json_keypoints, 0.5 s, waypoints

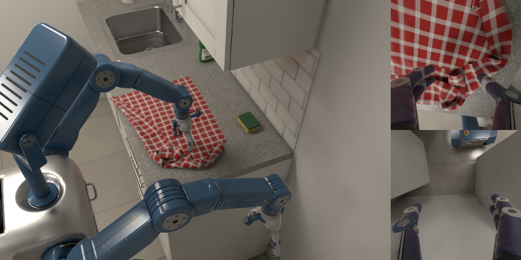R 659 -225 1014, 0 0 -100, 0 100 0, 126, tips 0 -75 146, 12 74 147, -12 74 147. L 576 279 977, 0 0 -100, 14 -99 0, 80, tips 0 49 146, 12 -48 147, -12 -48 147. Camera 253 -686 2095, 25 65 -72, 93 -38 -2
{"right": {"points": [659.7, -224.8, 1134.4, 659.3, -297.8, 1014.4, 659.4, -151.7, 1014.4], "thumb": [0.0, -74.9, 145.6], "index": [11.5, 73.6, 146.7], "middle": [-11.5, 73.6, 146.7]}, "left": {"points": [575.6, 279.2, 1097.4, 582.9, 229.5, 977.5, 568.8, 328.5, 977.3], "thumb": [0.0, 49.3, 145.9], "index": [11.5, -47.8, 146.6], "middle": [-11.5, -47.7, 146.8]}}

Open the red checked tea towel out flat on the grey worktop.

{"right": {"points": [659.6, -224.4, 1134.5, 659.5, -297.4, 1014.5, 659.5, -151.3, 1014.5]}, "left": {"points": [561.0, 287.6, 1097.9, 564.9, 247.4, 977.9, 559.2, 327.8, 977.9], "thumb": [0.0, 36.3, 145.9], "index": [11.5, -35.8, 146.6], "middle": [-11.5, -35.7, 146.8]}}
